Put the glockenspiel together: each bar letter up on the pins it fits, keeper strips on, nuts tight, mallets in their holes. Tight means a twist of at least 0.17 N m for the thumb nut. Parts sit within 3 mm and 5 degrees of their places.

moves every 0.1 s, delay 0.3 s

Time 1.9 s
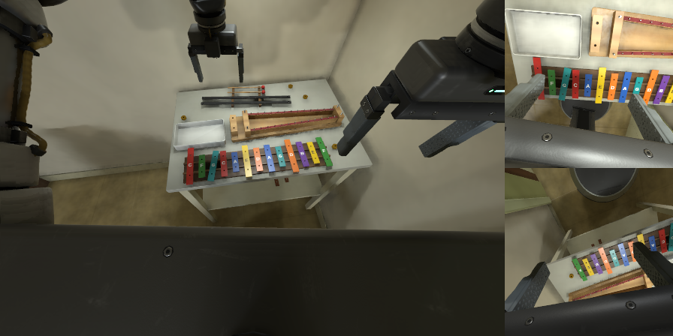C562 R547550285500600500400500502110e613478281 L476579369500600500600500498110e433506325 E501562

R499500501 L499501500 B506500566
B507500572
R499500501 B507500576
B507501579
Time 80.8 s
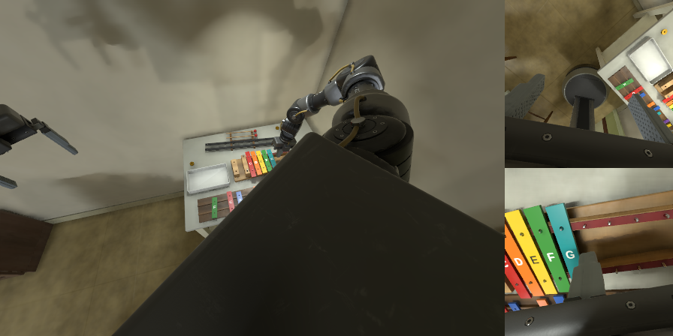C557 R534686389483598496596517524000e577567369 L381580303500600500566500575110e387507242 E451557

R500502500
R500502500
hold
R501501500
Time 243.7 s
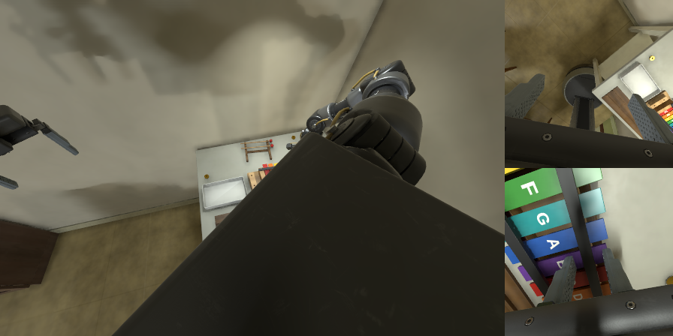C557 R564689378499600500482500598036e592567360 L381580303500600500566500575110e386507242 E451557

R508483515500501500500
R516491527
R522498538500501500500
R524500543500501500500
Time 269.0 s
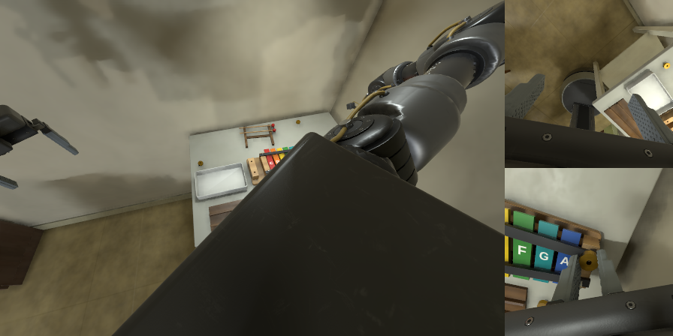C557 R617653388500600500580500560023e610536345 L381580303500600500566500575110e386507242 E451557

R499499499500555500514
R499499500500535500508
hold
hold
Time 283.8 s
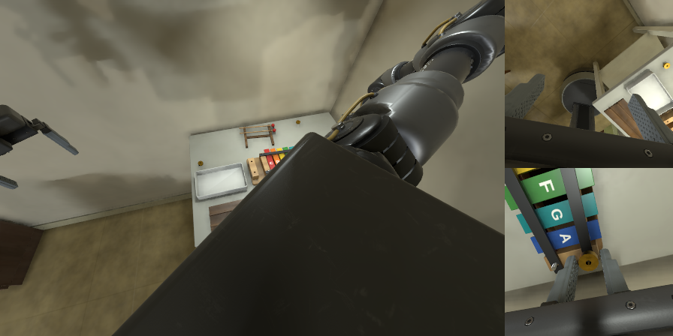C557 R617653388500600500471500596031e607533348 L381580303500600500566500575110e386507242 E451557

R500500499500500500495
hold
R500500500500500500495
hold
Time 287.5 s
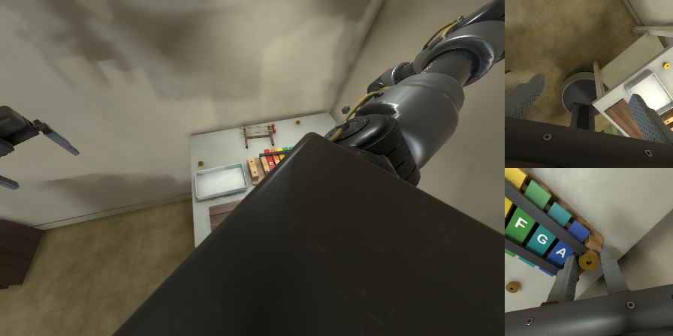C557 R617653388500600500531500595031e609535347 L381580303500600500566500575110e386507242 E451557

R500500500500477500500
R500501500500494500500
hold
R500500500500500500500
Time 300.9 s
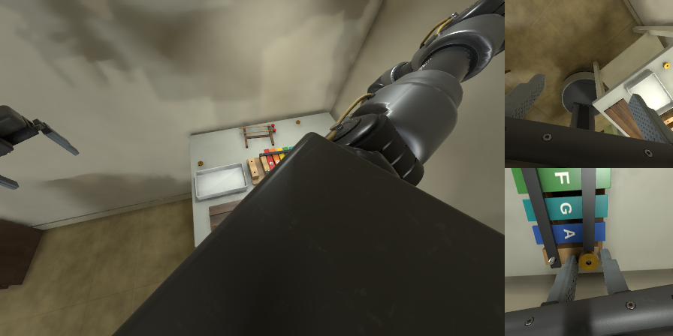C557 R617654388500600500460500592031e607534349 L381580303500600500566500575110e386507242 E451557

hold
hold
hold
R500500500500499500495
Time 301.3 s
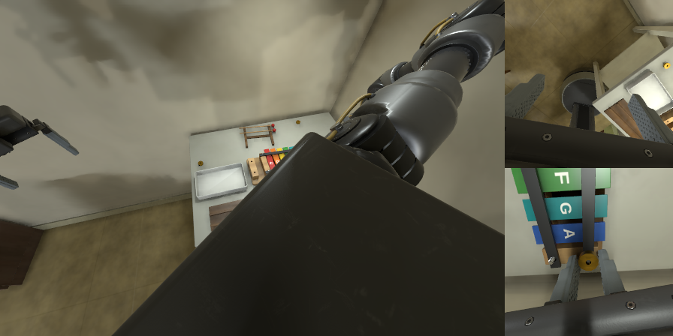C557 R617654388500600500460500592026e607534349 L381580303500600500566500575110e386507242 E451557

hold
R500500500500500500495
R500500500500504500504
R500500500500523500500
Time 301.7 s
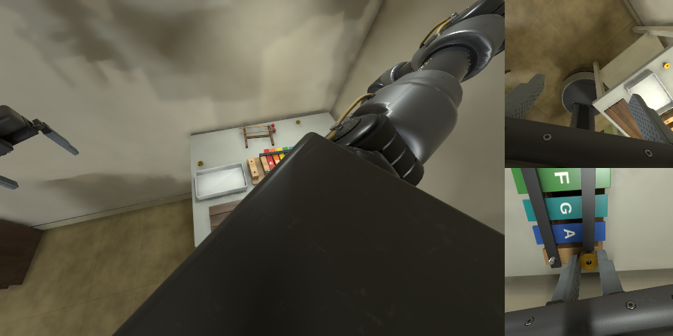C557 R617654388500600500460500592023e607534349 L381580303500600500566500575110e386507242 E451557

R500500500500544500500
R500500500500556500500
R500500500500558500500e506505494
R500500500500558500500e507506493
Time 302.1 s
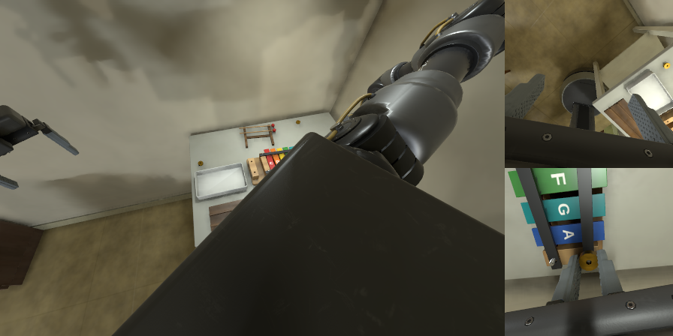C557 R617654388500600500465500594023e607534349 L381580303500600500566500575110e386507242 E451557

R499500500500558500500
R500500500501557500500
R500500500501558500500
R500500500500558500500
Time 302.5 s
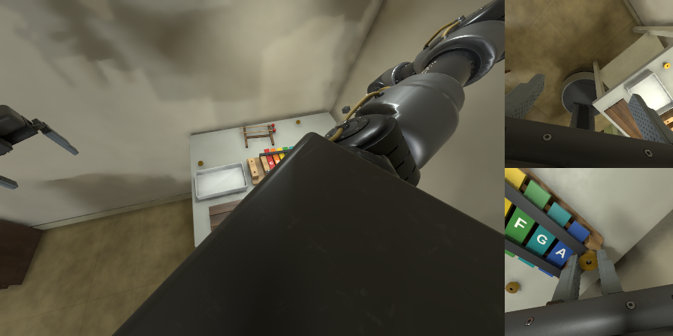C557 R617653388500600500550500586023e609535347 L381580303500600500566500575110e386507242 E451557

R500500500500557500500e505507495
R500500500500558500500e506508494
R500500500500555500514e506507494
R500500500500536500507
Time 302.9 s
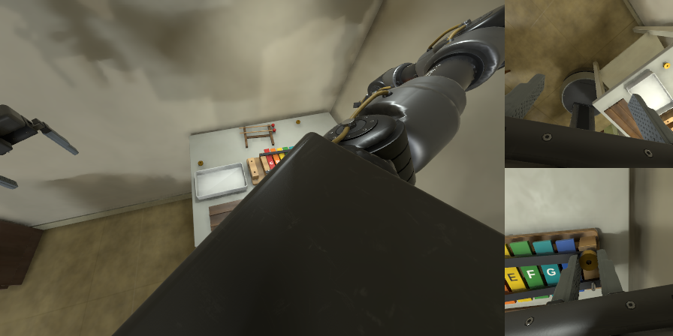C557 R617653388500600500598500522023e611537345 L381580303500600500566500575110e386507242 E451557

R500500499500515500500
R499500499
R499500500500496500500
R500500500500477500500
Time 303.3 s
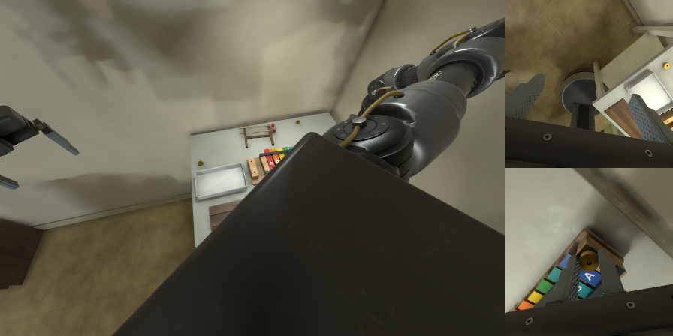C557 R617654388500600500589500454027e613540343 L381580303500600500566500575110e386507242 E451557

R500500500500456500500
R500499499500445500500
R500499499500442500500
R500499500500442500500e497496503
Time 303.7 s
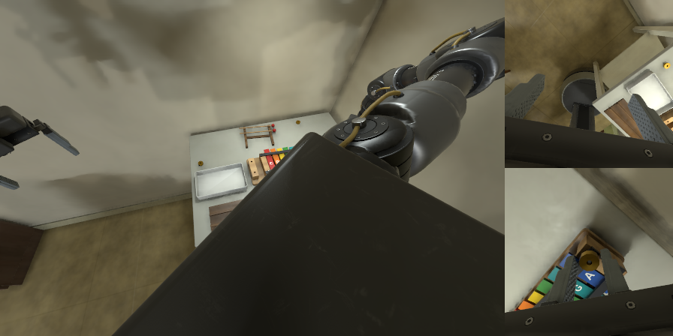C557 R617654388500600500593500464031e612540343 L381581303500600500566500575110e386507242 E451557

R500500500500443500500
R501500500500443500500
R501500500500442500500
R500500500500442500500
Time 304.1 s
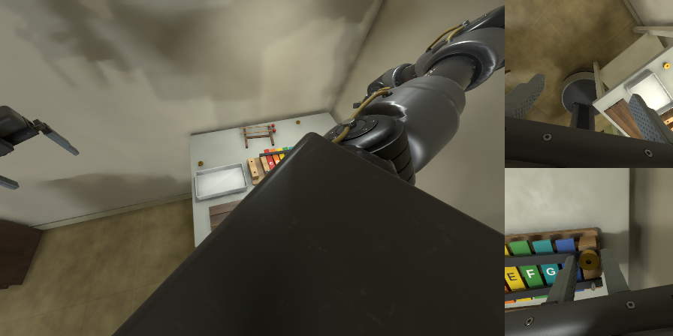C557 R617654388500600500591500542031e611537345 L381581303500600500566500575110e386507242 E451557

R499500500500441500500
R499500499500442500500
R499500499500446500500e497498502
R500500500500465500500
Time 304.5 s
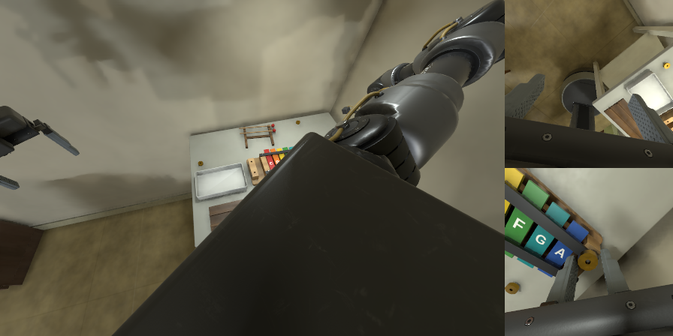C557 R617654388500600500532500595031e608535348 L381581303500600500566500575110e386507242 E451557

hold
R500499500500498500500
hold
hold
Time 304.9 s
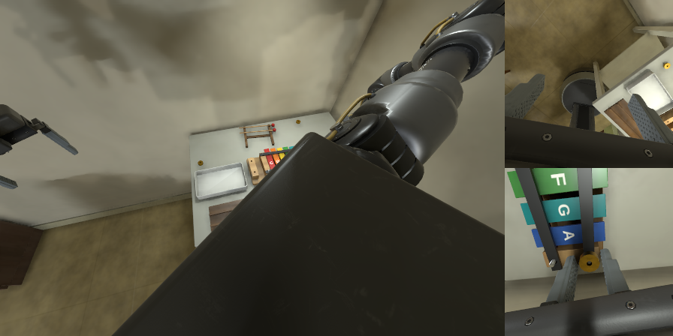C557 R617653388500600500462500592031e607533349 L381580303500600500566500575110e386507242 E451557

hold
R501500500500500500495
hold
R500500500500500500495
R500500500500500500495
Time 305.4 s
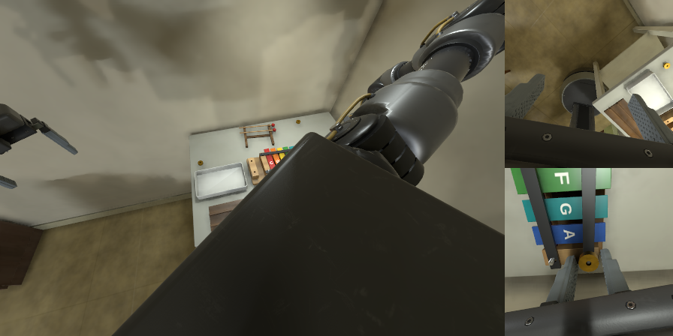C557 R617653388500600500460500592031e607533349 L381580303500600500566500575110e387507242 E451557

R500500499500500500495
hold
R499500500500500500495
hold
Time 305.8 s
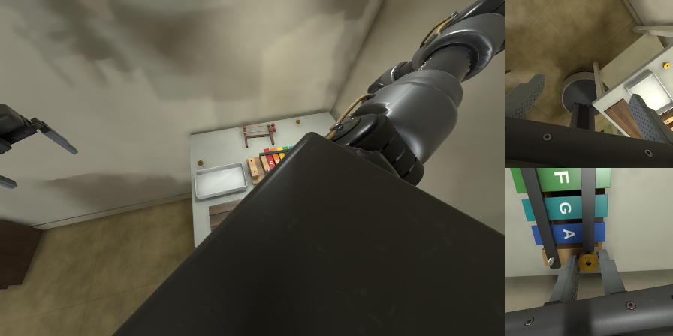C557 R617653388500600500460500592026e607533349 L381580303500600500566500575110e386507242 E451557

R499500500500513500495
R499499500500535500500
R500499500500551500500
R500499500500557500504
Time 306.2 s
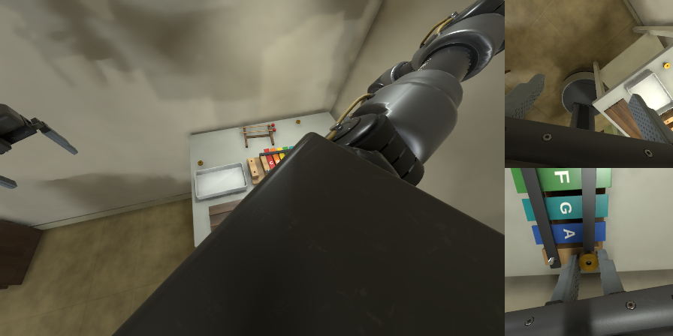C557 R617653388501600500461500592024e606533349 L381580303500600500566500575110e386507242 E451557

R500500500501557500500
R500500500501558500500e507505494
R500499500500559500504e507506494
R499500500500559500500e506506494
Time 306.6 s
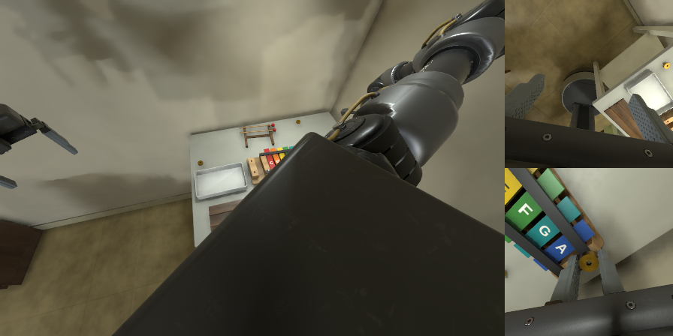C557 R617653388500600500530500595025e608534348 L381580303500600500566500575110e386507242 E451557

R500500500500558500504
R500500500501558500504
R500499499500558500500
R500499500500558500500
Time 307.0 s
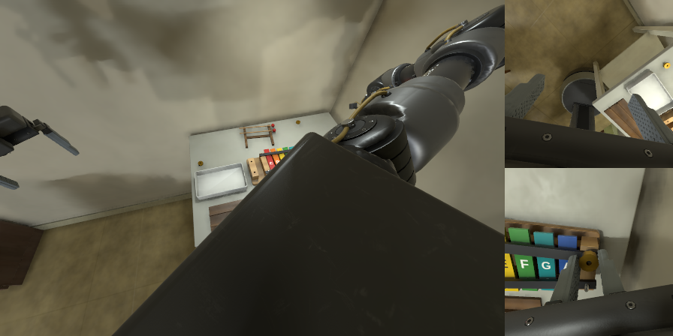C557 R617654388500600500591500542025e610537346 L381580303500600500566500575110e386507242 E451557

R499499499500546500515
R499499500500525500506
R500500499500508500495
R500500500500501500496
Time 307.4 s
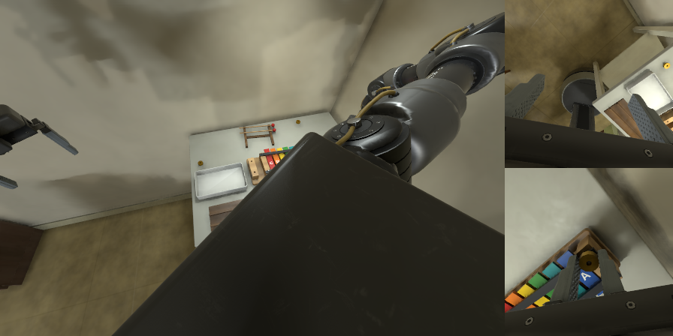C557 R617654388500600500593500464032e612539344 L381580303500600500566500575110e386507242 E451557

R500500500500487500500e501501499
R500500500500465500500e499499501
R500500500500448500500e496496504
R500500499500442500500e495494505
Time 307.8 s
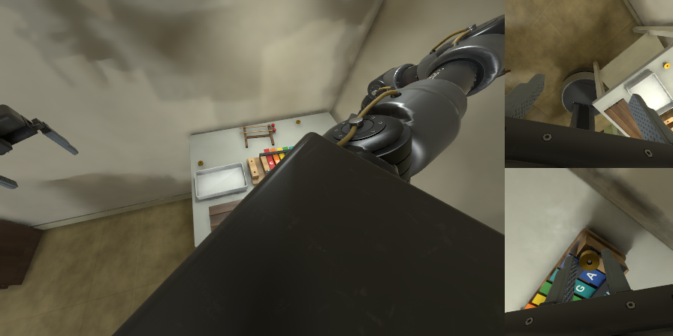C557 R617653388500600500588500453033e612539343 L381580303500600500566500575110e386507242 E451557

R499499500500442500500e495494505
R500499500500442500500e495494505
R500500500500442500500e495495505
R500500500500442500500e495495505
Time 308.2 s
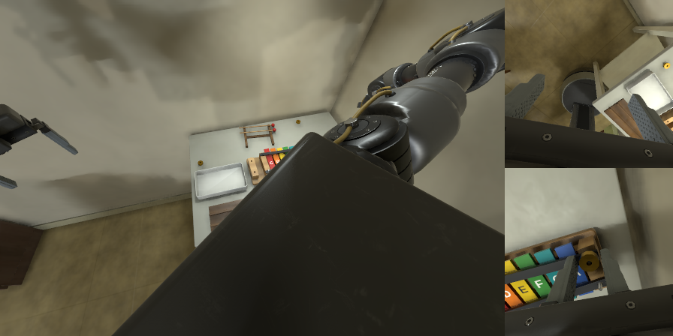C557 R617653388500600500598500522031e611538345 L381580303500600500566500575110e386507242 E451557

R500500499500443500500e496496504
R500500499500443500500
R500500500500441500500
R500499500500441500500
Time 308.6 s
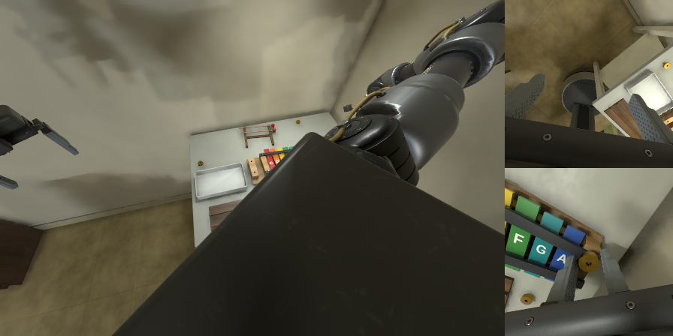C557 R617654388500600500550500586031e609536347 L381580303500600500566500575110e386507242 E451557

R500499499500455500500
R500499499500478500500
hold
R500500500500500500500
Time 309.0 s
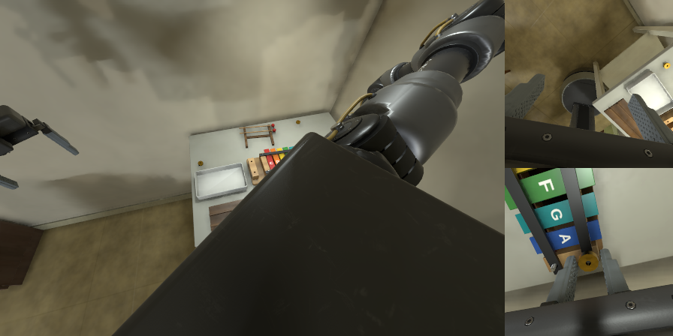C557 R617654388500600500471500596031e607534349 L381580303500600500566500575110e386507242 E451557

R500500500500500500495
hold
R500500500500500500495
R500500500500500500495
hold
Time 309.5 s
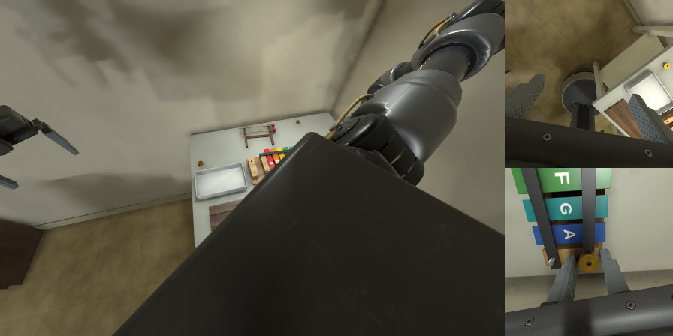C557 R617654388500600500460500592031e606533349 L381580303500600500566500575110e386507242 E451557

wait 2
R500499500500500500495
R500500500500512500500
R500500500500534500504
R500500500500551500500e507506494
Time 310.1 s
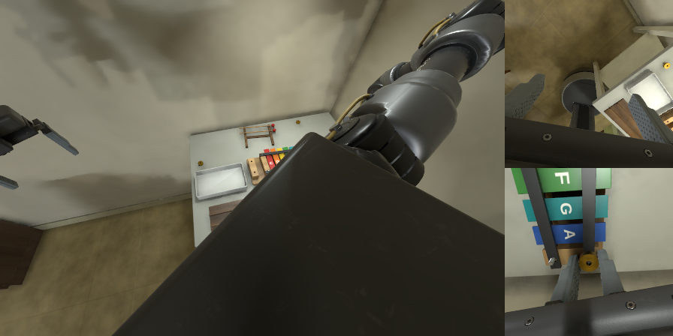C557 R617654388500600500460500592024e606534349 L381580303500600500566500575110e386507242 E451557

R500500500500557500500
R499500500500558500504
R500500500500559500504
R500500500500559500500
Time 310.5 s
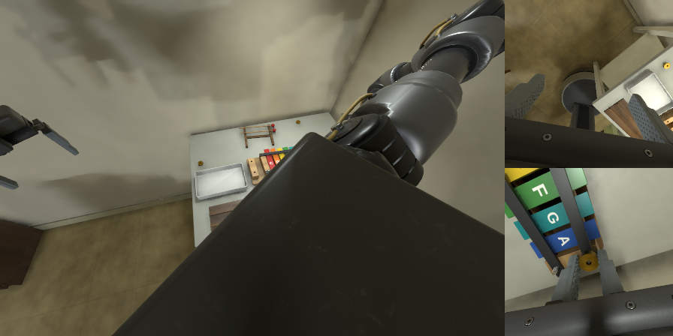C557 R617654388500600500500500600023e608535348 L381580303500600500566500575110e386507242 E451557

R500499500500558500500
R500499499500557499504e506505493
R500499499500558499504e507507493
R500499499500559500500
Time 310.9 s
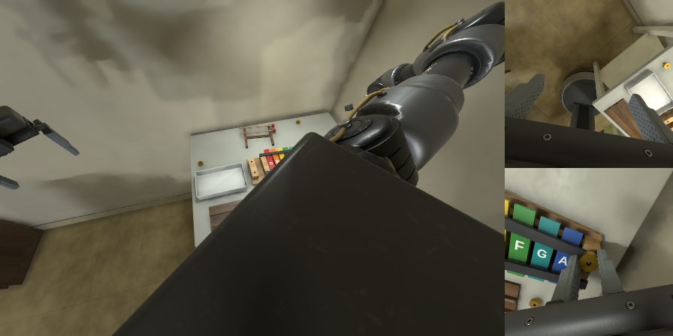C557 R617654388500600500574500567023e609537346 L381581303500600500566500575110e386507242 E451557

R500500500500559500500
R500500500500545500514
R500500500500524500506
hold
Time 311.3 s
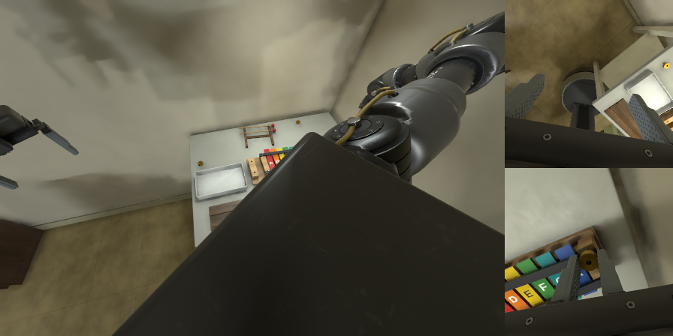C557 R617654388500600500600500491024e612539344 L381580303500600500566500575110e386507242 E451557

hold
hold
hold
R500500500500488500500
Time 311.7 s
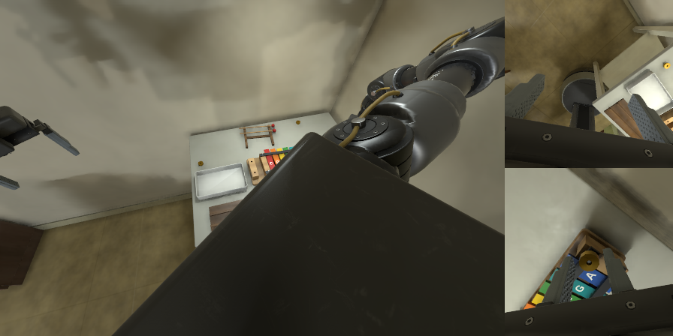C557 R617654388500600500588500452036e613540343 L381581303500600500566500575110e386507242 E451557

R500500500500466500500
R500500500500449500500
R499499499500443500500e497495503
R499499499500441500500e498497502
